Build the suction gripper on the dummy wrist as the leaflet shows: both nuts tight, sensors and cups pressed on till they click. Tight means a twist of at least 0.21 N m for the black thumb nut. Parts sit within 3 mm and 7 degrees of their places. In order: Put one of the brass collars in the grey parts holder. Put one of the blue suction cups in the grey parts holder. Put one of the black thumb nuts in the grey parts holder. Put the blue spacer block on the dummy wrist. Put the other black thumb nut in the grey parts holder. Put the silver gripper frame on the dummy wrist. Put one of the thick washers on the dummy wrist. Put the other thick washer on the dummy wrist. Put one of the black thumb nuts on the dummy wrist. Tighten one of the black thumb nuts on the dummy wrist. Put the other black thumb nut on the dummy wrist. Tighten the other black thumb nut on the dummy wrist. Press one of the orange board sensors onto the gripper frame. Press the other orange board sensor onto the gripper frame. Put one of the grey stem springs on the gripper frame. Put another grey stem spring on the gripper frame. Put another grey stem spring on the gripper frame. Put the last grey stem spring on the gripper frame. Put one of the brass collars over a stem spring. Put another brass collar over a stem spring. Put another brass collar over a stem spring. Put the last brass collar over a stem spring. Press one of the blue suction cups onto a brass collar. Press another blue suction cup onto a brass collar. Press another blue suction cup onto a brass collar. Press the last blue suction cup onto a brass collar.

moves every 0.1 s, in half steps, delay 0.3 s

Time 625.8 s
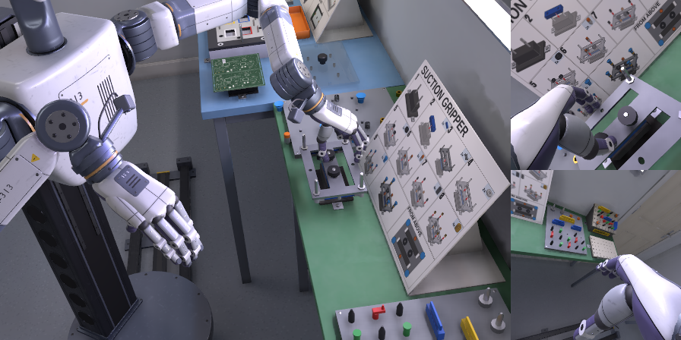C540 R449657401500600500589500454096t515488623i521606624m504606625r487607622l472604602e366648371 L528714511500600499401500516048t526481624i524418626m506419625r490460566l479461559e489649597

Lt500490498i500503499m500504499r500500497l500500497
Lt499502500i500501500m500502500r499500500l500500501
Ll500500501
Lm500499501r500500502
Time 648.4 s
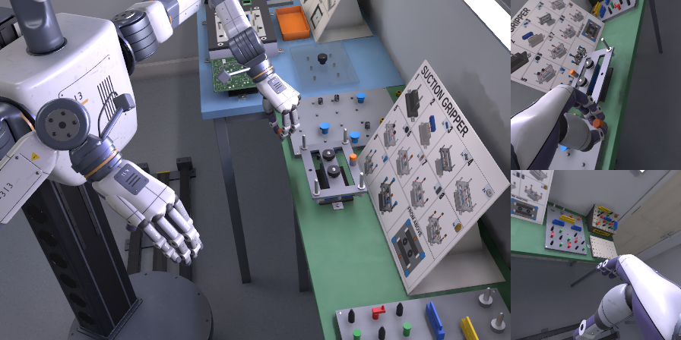C540 R449657401500600500589500454096t515488623i521606624m504606625r487607622l472604602e367648371 L495711533499600500425500567008t515465624i524442625m506442624r490457556l478458551e454652631

L561484418499470502500t502494498i499506498m500502499
L556500432499472502500t502494498e565478409
L540518452500478500500t501495499i499505499m500501500r500500501l500500501
L520530477t501493498
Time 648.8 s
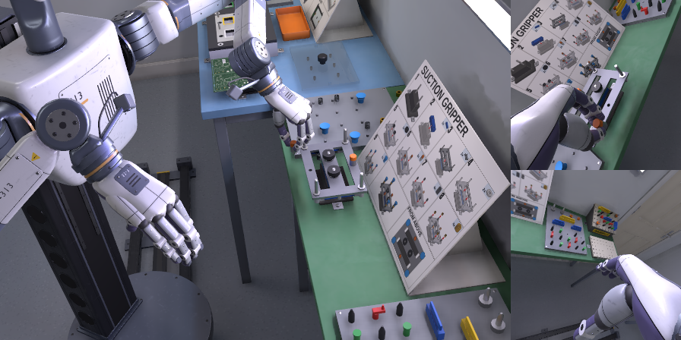C540 R449657401500600500589500454096t515488623i521606624m504606625r487607622l472604602e367648371 L503706513499600499413500548008t515465624i524442625m506443624r490457556l478458551e478644611

L506528495t501492498i499506498m500502499
Lt501493498
L499504502498498499500i499505498m500502499
Lt501494498
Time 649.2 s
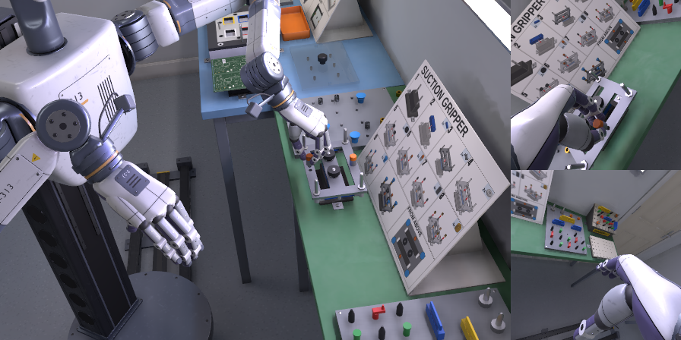C540 R449657401500600500589500454096t515488623i521606624m504606625r487607622l472604602e367648371 L510709505499600499407499537009t515466624i524442626m506442625r490457556l478458552e488641597

hold
L500500500t501495499i499504499m500501500r500500501
L502502501t502494499l501501501
L503504499i499505498
